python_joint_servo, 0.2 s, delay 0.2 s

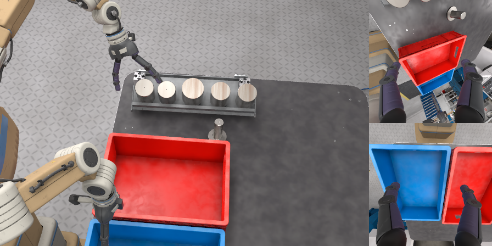R joints 119 -9 -123 79 -57 34 90, 407 -45 234, 0 0 -100, 0 100 0, 126, tips 0 -74 146, 0 74 147. L joints -27 106 32 112 -57 17 -58, 404 405 286, 37 -32 -87, 91 -5 41, 126, tips 0 75 146, 0 -74 147. Torso joints 605. Camera 631 -527 1329, -5 60 -80, 99 10 2
right.servo_j([2.070, -0.151, -2.153, 1.386, -0.999, 0.595, 1.566])
right.gripper.move(0.126)
right.move_thumb(0.000, -0.074, 0.146)
right.move_index(0.000, 0.074, 0.147)
left.servo_j([-0.479, 1.855, 0.554, 1.952, -0.995, 0.301, -1.017])
left.gripper.move(0.126)
left.move_thumb(0.000, 0.075, 0.146)
left.move_index(0.000, -0.074, 0.147)
torso.move(0.605)

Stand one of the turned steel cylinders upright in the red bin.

right.servo_j([2.071, -0.151, -2.154, 1.385, -0.999, 0.596, 1.565])
left.servo_j([-0.419, 1.457, 0.635, 2.046, -1.019, 0.083, -0.280])
